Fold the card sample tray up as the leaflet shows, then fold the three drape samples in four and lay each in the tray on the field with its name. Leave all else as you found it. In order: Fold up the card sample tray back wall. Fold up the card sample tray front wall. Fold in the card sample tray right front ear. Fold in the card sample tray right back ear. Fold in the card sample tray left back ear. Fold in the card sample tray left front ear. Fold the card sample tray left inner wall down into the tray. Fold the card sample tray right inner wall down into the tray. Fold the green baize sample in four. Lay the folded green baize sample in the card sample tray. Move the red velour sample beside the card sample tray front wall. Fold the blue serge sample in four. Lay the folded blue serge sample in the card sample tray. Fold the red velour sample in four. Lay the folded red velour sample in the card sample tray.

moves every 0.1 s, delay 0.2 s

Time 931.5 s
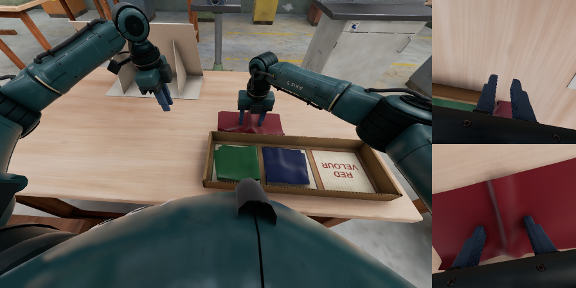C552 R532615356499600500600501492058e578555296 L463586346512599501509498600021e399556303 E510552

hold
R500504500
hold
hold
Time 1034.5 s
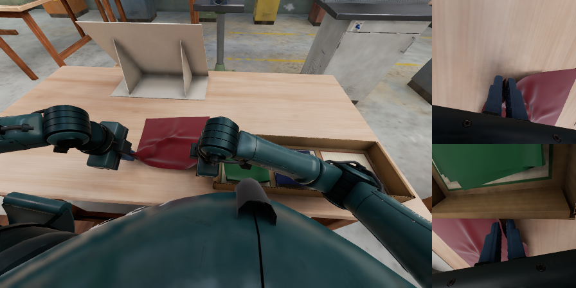C552 R490611311479591535491534406014e571588283 L436609315502594535509465593012e370542260 E510552

hold
hold
hold
hold
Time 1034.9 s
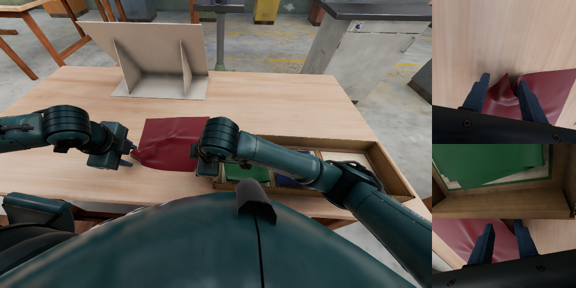C552 R490611311479591535491534406030e571588283 L436609315502594535509465593044e370542260 E510552

hold
R502487500492501499500 L489492504493500501500
R502473500486501498500 L481482507487500501500
R499460507489501498500 L484465511489500501500
R496457516495500499500 L494455513494500500500
R493467522495500499500 L505465517495500498500
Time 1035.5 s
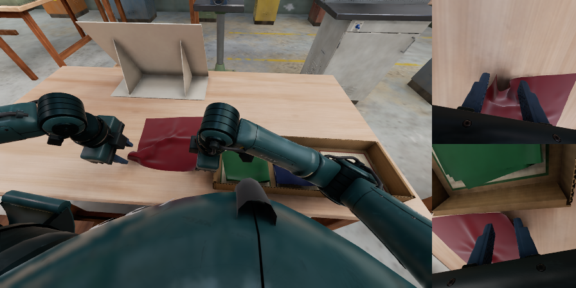C552 R491606311480594527490525404030e568586285 L432606316501596526509474596044e369542260 E510552

R491482525492500498500 L513482521492501496500
R490490527490500498500 L518491524490501495500e514482535
R491491527490500498500e486469514 L519490525490501494500
R491490526491500498500e489461515 L519489525491500495500
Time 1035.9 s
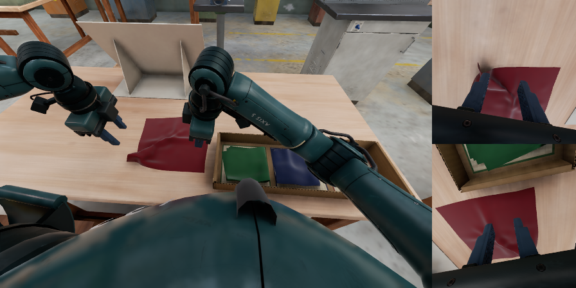C552 R488593319483597517491516402030e560576292 L433592323504599516509483598044e371538267 E510552

R491490525492501498500e489461512 L518492523491500495500
R493493516495501499500e491474507 L512496515494500497500
L504499506
hold
